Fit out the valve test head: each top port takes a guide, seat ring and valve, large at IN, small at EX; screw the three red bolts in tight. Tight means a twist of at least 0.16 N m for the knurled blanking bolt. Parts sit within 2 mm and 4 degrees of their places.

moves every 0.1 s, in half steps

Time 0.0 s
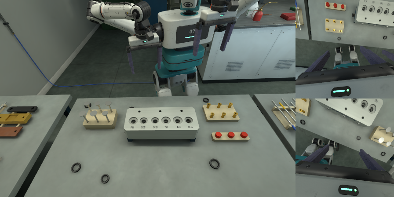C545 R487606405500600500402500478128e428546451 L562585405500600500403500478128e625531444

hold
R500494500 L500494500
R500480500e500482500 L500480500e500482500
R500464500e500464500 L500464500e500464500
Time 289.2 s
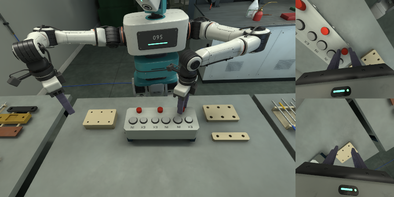C545 R402613352500600500436500577055e371560419 L529636361499600500550500587035e598567390

L501500501501390499500
L500500500501406499500
L500500500500450500500
L500500500
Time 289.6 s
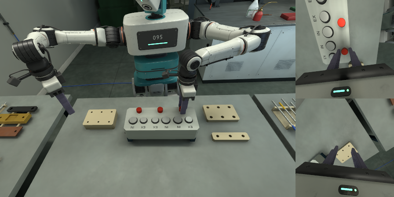C545 R402613352500600500436500577055e371560419 L529636361500600500498500600035e598566390

hold
L500500500500500500500
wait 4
L500502500
hold
hold
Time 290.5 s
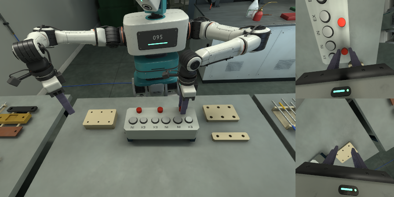C545 R402613352500600500436500577055e371560419 L529636361500600500498500600035e598566390

hold
L499500499500500500465
hold
L500500500
hold
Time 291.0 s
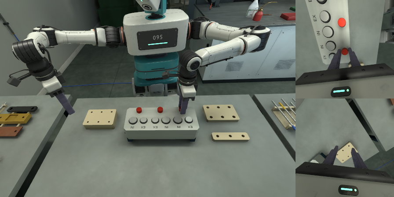C545 R402613352500600500436500577055e371560419 L529636361500600500498500600026e598566390

hold
hold
L500500500500518500500
L500500500500560500500
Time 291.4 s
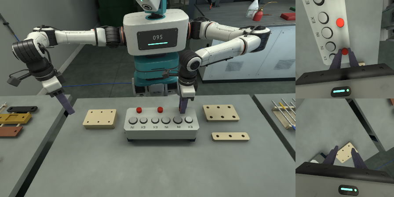C545 R402613352500600500436500577055e371560419 L529636361500600500510500599025e598566390

L500500500500594500500
L500500500500608500500
L500500500500610500500
L500500500500610500500
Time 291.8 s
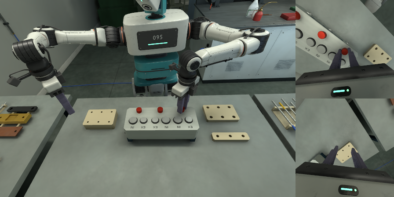C545 R402613352500600500436500577055e371560419 L529636361500600500579500562025e598568390

L501500501500610500500e500500500
L501500501500610500500
L501500501500610500500
L501500501500610500500
